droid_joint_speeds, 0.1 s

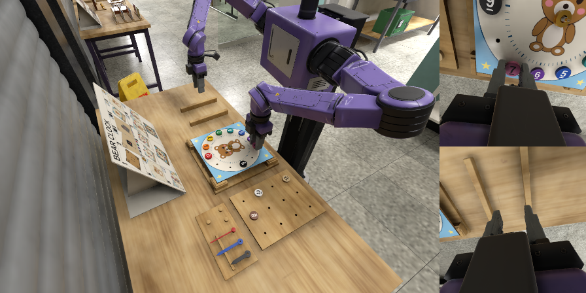R joints 130 27 48 109 99 74 -149, 459 -108 133, 0 0 -100, 17 -99 0, 40. L joints 126 74 42 141 -68 -90 99, 334 248 66, -1 1 -100, 17 -98 -1, 26. Torso joints 730. Base. Camera 637 738 646, -21 -65 -73, -95 32 -2

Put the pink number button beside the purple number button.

[-0.01, 0.02, -0.01, 0.00, 0.00, -0.01, -0.02, 0.57, 0.00, -0.06, 0.00, -0.01, 0.01, 0.03, 0.02, 0.82, 0.000, 0.000, 0.000, 0.00]
